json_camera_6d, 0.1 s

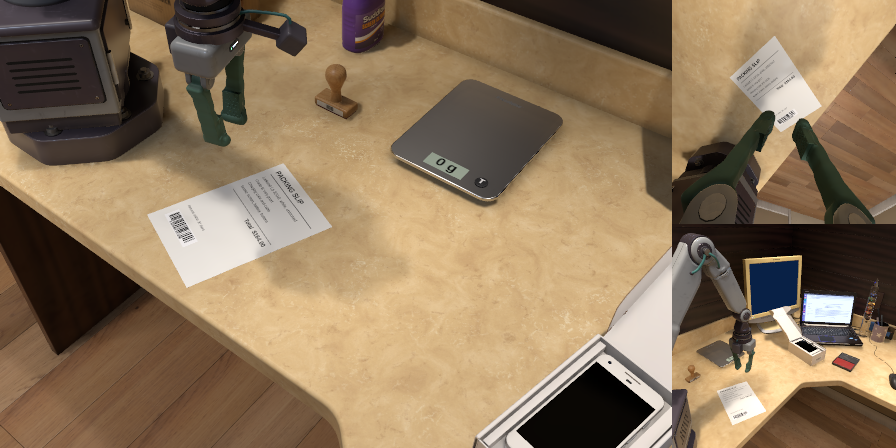R -123 -114 814, 0 68 73, -39 67 -63, 24. Camera 693, -1 -68 -73
{"arm": {"position": [-0.123, -0.114, 0.814], "rotation": [0.923, 0.279, -0.267, -0.386, 0.675, -0.629], "gripper": 0.024}}

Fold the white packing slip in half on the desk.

{"arm": {"position": [-0.124, -0.103, 0.833], "rotation": [0.846, 0.387, -0.367, -0.533, 0.620, -0.576], "gripper": 0.024}}
